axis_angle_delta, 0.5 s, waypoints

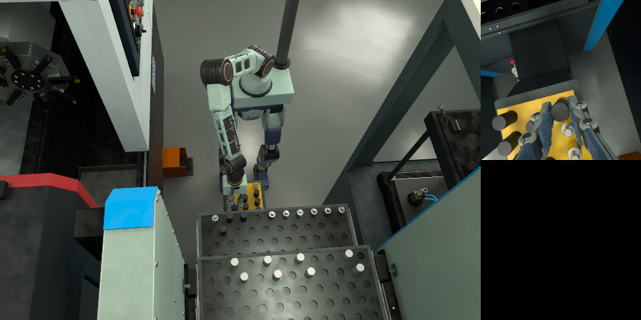R 530 -155 104, 26 -2 -97, -6 -100 0, 24. Base. Camera 1144 -276 1723, -46 10 -88, 13 99 4

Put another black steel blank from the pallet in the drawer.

position: 0.4 3.1 18.7; gripper: 1.4
base: 0.0 0.0 0.0
